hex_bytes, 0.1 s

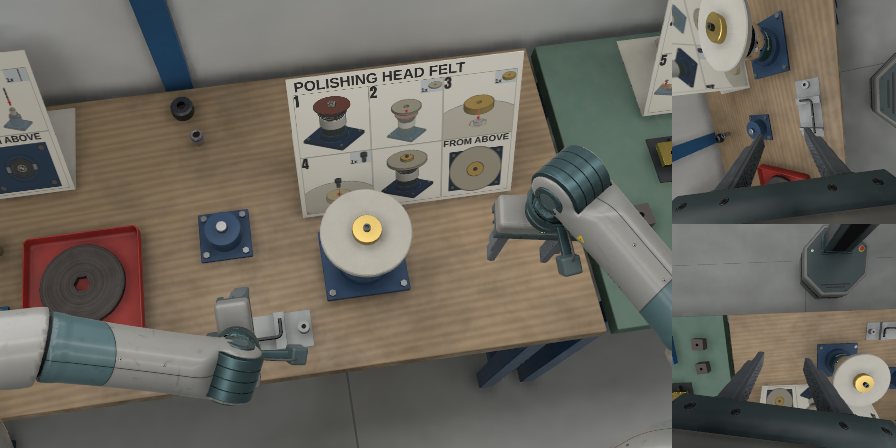R 278 1034 367, 0 100 1, -100 0 4, 70. L -151 1134 292, -6 87 49, 12 50 -86, 70. Base. Camera 1313, 0 93 37, 100 0 0

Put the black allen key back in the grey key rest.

800800800800800800749800800800800800800733800800800
